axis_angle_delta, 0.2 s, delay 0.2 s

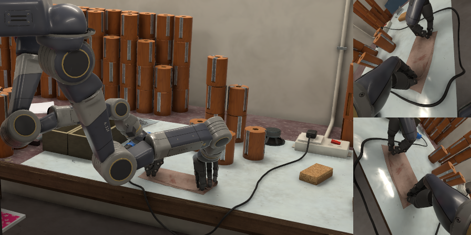R 518 -51 16, 5 -1 -100, 22 98 0, 0, tips 15 38 125, 21 50 126, 3 48 126, -13 48 122, -28 49 109. L 413 88 16, 0 0 -100, -99 15 0, 0, tips 14 -38 125, 21 -52 126, 4 -49 126, -13 -48 122, -28 -49 110. Camera -196 -1437 718, 39 87 -30, 92 -40 4

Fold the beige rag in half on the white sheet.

right position: -0.1 -0.7 -0.2; rotation: -0.25 0.96 0.12 0.1; gripper: 3.2; thumb: 0.0 -1.5 -0.1; index: 0.0 2.2 -0.1; middle: 0.1 2.1 -0.1; ring: 0.0 2.2 0.0; little: 0.0 2.1 0.0
left position: -0.6 0.0 -0.3; rotation: -0.43 0.85 -0.31 0.2; gripper: 3.4; thumb: 0.1 1.7 -0.1; index: 0.0 -2.1 -0.1; middle: 0.1 -2.4 -0.1; ring: -0.1 -2.1 0.0; little: -0.1 -1.9 0.0
